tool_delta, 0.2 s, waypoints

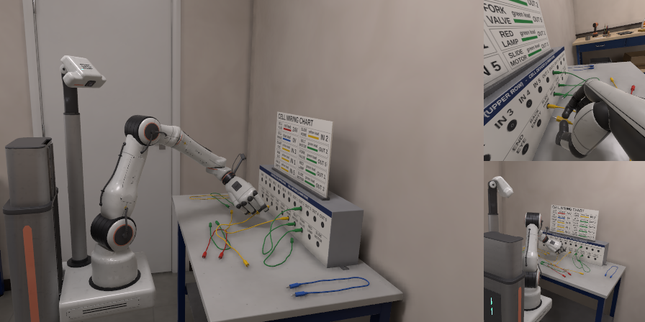R 121 497 1421, 68 71 18, 25 1 -97, 0, tips 24 52 155, 26 77 157, 9 64 89, -15 61 80, -31 59 73. Base. Camera 573, 1 20 98, 100 -4 0

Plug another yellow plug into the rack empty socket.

R498497528501500500501t503521489i504481488m500499500r500500500l501500500 B500500500
